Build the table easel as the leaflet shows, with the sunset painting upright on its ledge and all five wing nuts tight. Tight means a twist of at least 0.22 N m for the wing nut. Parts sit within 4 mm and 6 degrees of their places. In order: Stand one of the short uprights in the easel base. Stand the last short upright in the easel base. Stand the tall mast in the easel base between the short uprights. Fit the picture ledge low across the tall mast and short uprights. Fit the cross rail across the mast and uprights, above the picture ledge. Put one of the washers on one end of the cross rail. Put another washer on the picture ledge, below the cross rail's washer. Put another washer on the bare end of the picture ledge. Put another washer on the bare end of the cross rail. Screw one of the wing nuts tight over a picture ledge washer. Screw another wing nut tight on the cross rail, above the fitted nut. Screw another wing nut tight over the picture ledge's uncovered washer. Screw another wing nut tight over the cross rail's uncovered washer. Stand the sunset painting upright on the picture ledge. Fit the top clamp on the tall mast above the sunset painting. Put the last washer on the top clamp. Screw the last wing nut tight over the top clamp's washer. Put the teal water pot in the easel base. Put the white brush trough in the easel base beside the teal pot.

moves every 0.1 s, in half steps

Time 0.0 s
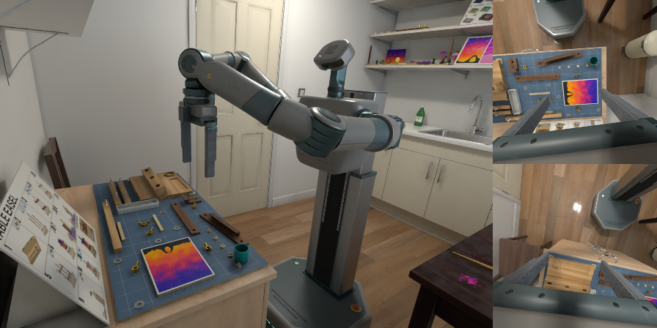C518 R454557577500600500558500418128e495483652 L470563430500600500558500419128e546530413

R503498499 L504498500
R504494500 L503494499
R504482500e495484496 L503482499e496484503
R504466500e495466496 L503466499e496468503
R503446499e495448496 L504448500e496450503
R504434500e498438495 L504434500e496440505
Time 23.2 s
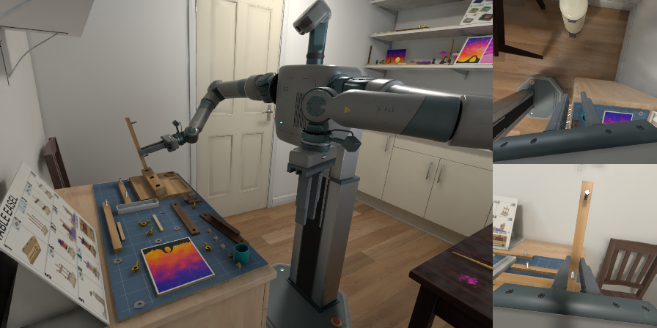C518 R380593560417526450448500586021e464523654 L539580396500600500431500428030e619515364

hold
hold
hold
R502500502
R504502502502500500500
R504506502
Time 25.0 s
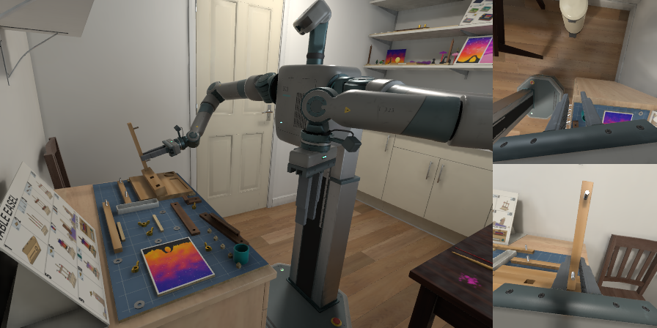C518 R382599561417526450448499585021e463525653 L540580396499600500431500428030e619515364

R508520505
R506510505500500500515
R504502502500500500512
hold
hold
R504496500
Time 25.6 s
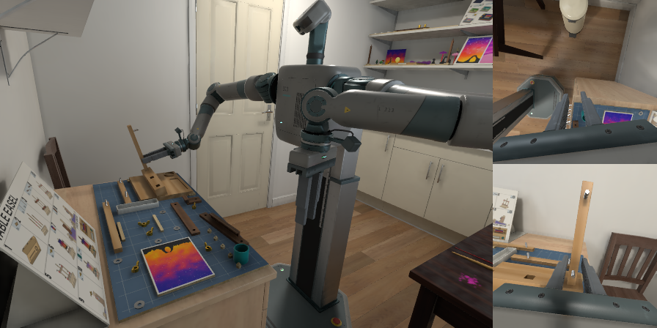C518 R382602562417526450448499586033e462526653 L539580396499600500431500428030e619515364

R515492509
R529486517
R541480516493504493500
R542472504483506482500
R538464483477512466500
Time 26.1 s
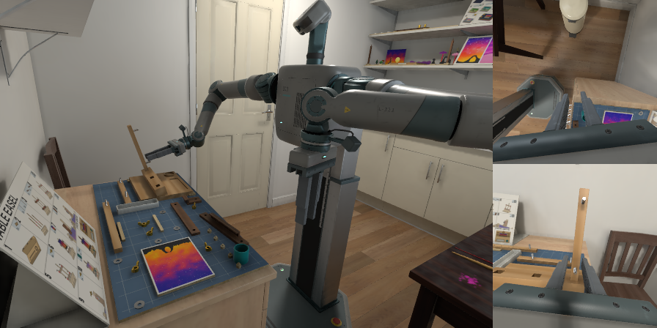C518 R388599563418528451450506587033e465523655 L540580396499600500431500428030e619515364

R531460465476516454500
R530460450479520444500
R527468446481522442500
R523474444483522442500
R519482443485522442500
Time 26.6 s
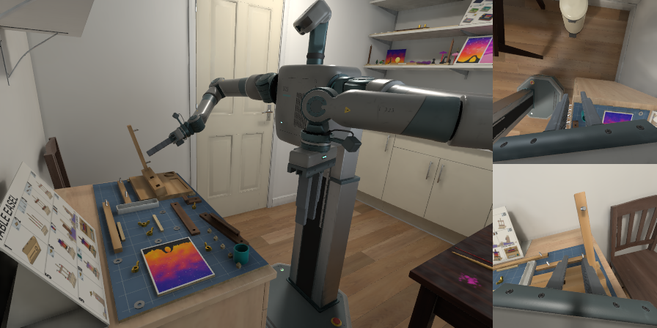C518 R393592554426551457472534590033e465519656 L540580396500600500431500428030e618515364

R513488439487526441500
R510496433489532437500
R507504424490538433506
R500516414493546425500
R494528405497554421500
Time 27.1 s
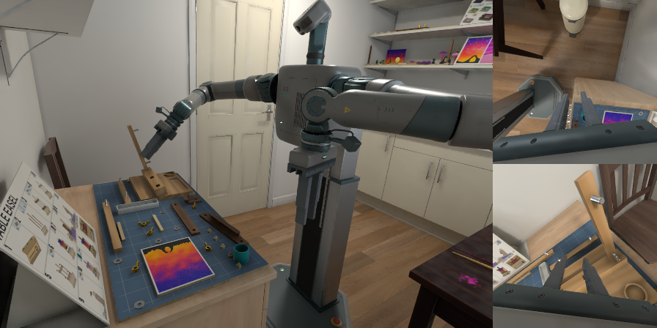C518 R393592539446578468514545588039e452524644 L540580396500600500431500428030e618515364

R485540398503562420500
R479550396507566422500
R473562397512568429500e401532303
R468568403516566435500
R465572415519564443500
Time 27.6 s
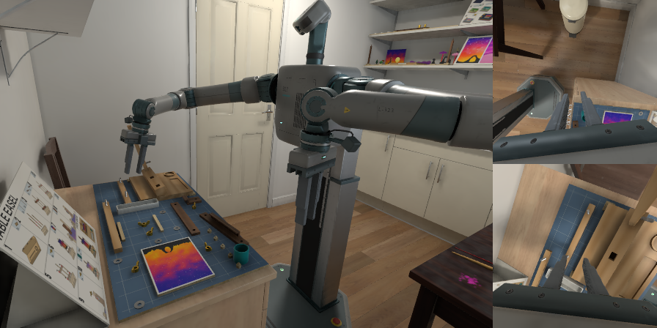C518 R387605518484598491569518570039e431531608 L539581396500600500431500428030e619515364

R468568431520558454500
R478558456515542471500
R488546479507526487500
R496528498
hold
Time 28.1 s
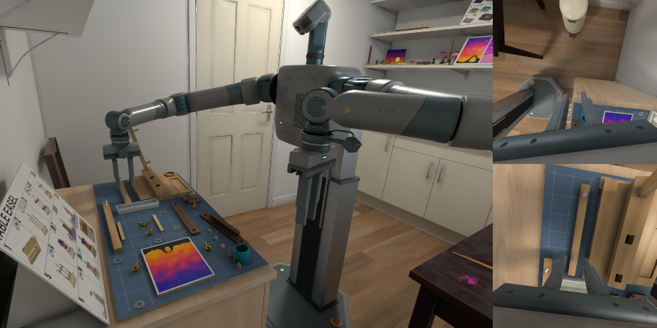C518 R383615510501600500586499551039e426536584 L540581396499600500431500428030e619515364

R500504504
hold
hold
hold
hold
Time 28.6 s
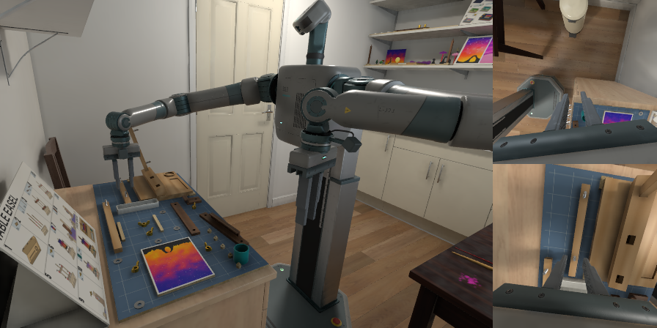C518 R383615510500600500586500551039e426537584 L540581396499600500431500428030e619515364

R500512502
R500530502502500502500
R500550502
R500560502
R500554502
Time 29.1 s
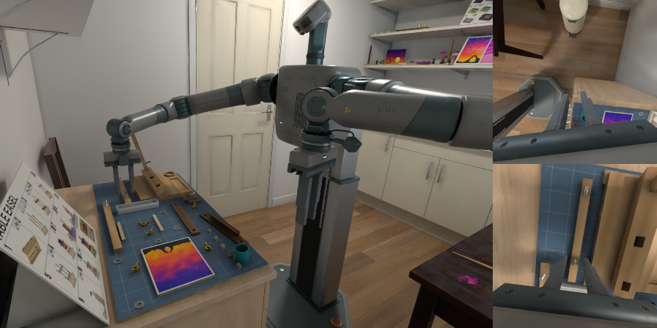C518 R383623511500600501586500552039e426540582 L540581396499600500431500428030e619515364

R500544502
R500528502
R502518502
R502510502
hold
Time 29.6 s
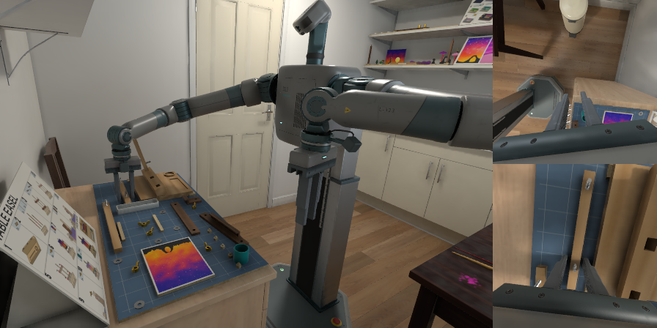C518 R383629511500600501586500551039e427543581 L540580396499600500431500428030e619515364

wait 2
R502498500498500500461
hold
R502498502
R502498502500500500500
hold
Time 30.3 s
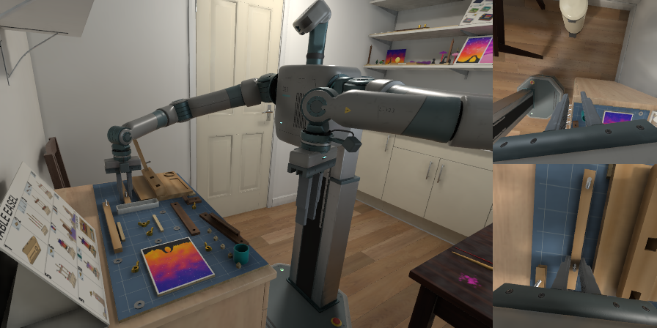C518 R383629511500600500586500551021e427544581 L540580396499600500431500428030e619515364

hold
R500482502500498502500
R500464500498494504500
R498442496490476519500e497470540
R501428490485454535500
R507420487481436553500
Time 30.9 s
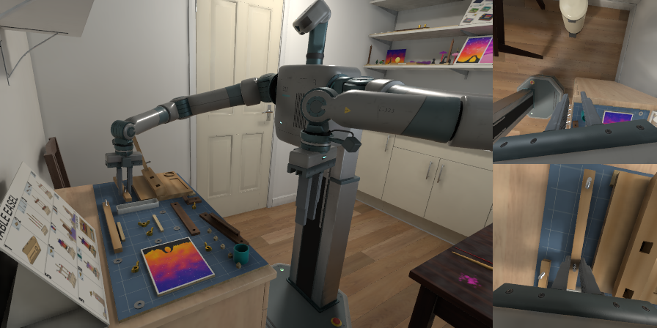C518 R382622510491600496579509560021e427540587 L539581396499600500431500428030e619514364

R515414485481428561500
R525418490486426569500
R533420495492426574500
R540428500497430578500
R546430504503434581500
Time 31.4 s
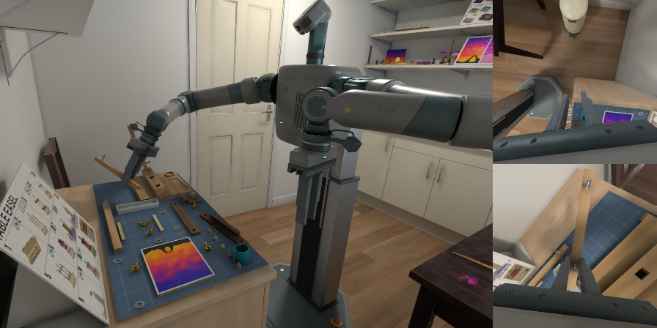C518 R387606508453584474526542587021e432535609 L540580396499600500431500428030e619514364

R553438511509438583500
R559442515513444585500
R564450522518450590500
R570456526522456592500
R570466530524464588500
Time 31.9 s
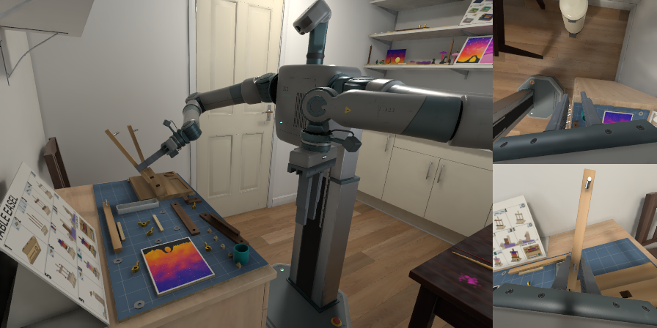C518 R398595511426550456466529590021e440539623 L540580396499600500431500428030e619514364

R564478530523472578500
R546494522519482556500
R529506517515490535500
R513508507
hold
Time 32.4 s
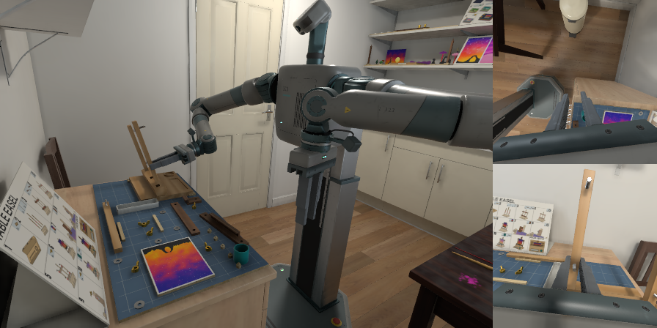C518 R407593515417526450448501585021e445546626 L540580396499600500431500428030e619514364

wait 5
R500498502
hold
R500498502
hold
hold
R502504502
R502508504
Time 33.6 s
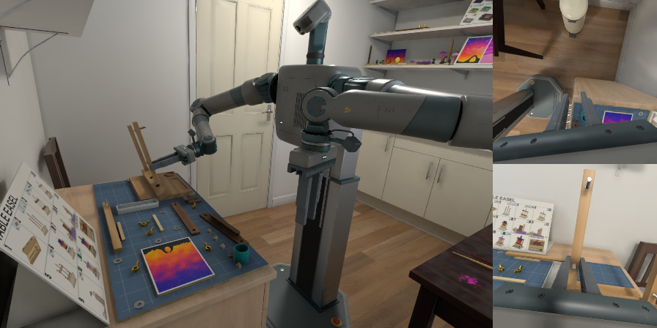C518 R407594515417526450448500586021e445546626 L540580396499600500431500428030e619514364

R504516504502500500500
R506518505
R506518505
R506514505e497502494
hold
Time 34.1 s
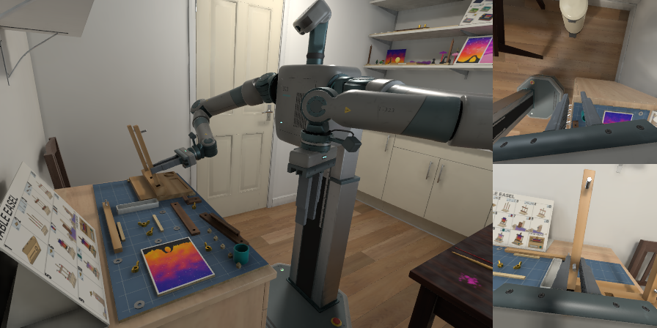C518 R408597516417526450448499586021e445548626 L540580396499600500431500428030e619515364

hold
hold
hold
R504500500498500502500
R504502500
R504506502
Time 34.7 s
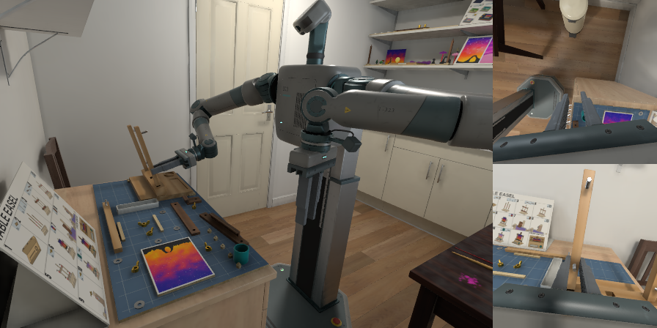C518 R408598516417526450448500586021e445548625 L540580396499600500431500428030e619515364

R504508502
R504510504
R504508502
hold
R502502502
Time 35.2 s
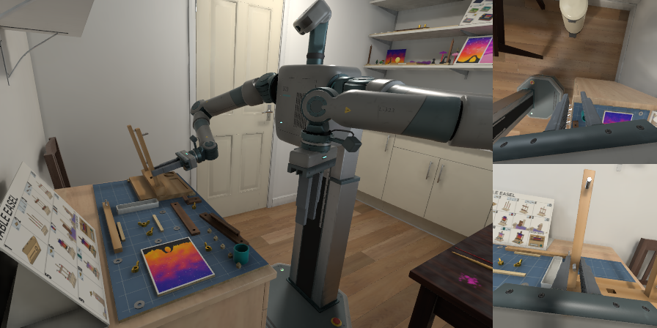C518 R409600516417525450448500586021e445549625 L540580396499600500431500428030e619515364

hold
hold
hold
R504510504
R508522505
R509532507
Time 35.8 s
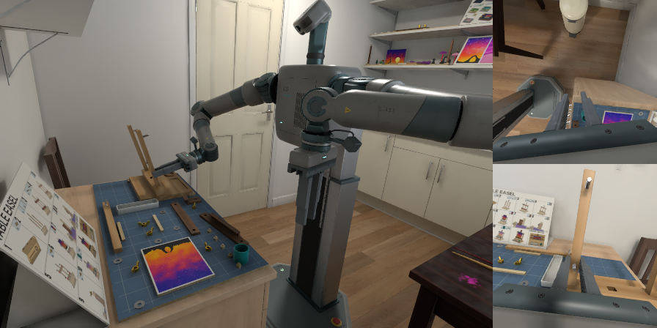C518 R409602517417525450448500586021e445550625 L540580396499600500431500428030e619515364

R509532507
R508520505
R506512505500500500514
R504502502500500500512
hold
